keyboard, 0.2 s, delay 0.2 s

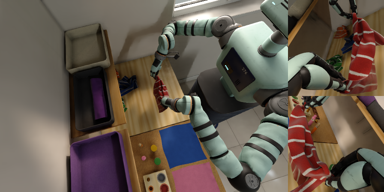R 25 673 428, 0 100 0, -66 0 -75, 0, tips 15 34 105, 18 49 105, 5 42 107. L 76 674 230, 0 100 0, 86 0 -51, 0, tips 14 -34 106, 19 -42 105, 4 -38 106. Base. Camera 955, -6 92 40, 100 7 0

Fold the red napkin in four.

-
